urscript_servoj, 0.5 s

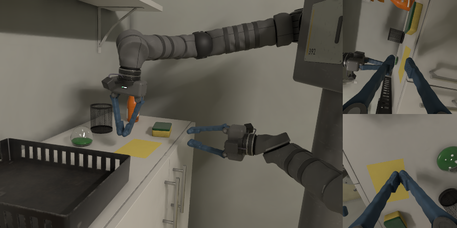R joints 76 16 -84 70 -142 104 -49, 634 -68 862, 9 -3 -100, 94 -33 10, 0. L joints 14 22 -79 112 -49 -61 -163, 421 -92 846, 88 -47 -6, -11 -6 -99, 24. Camera 526 734 1113, -4 -97 -23, -100 3 5
servoj([1.3247, 0.2720, -1.4591, 1.2204, -2.4716, 1.8181, -0.8622]) # right
rq_move(255) # right
servoj([0.2527, 0.3914, -1.3747, 1.9500, -0.8524, -1.0582, -2.8503]) # left
rq_move(206) # left

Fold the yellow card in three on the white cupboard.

servoj([1.3107, 0.2711, -1.4598, 1.2194, -2.4813, 1.8025, -0.8516]) # right
servoj([0.1482, 0.3374, -1.4052, 1.9325, -0.8139, -1.3381, -2.8906]) # left
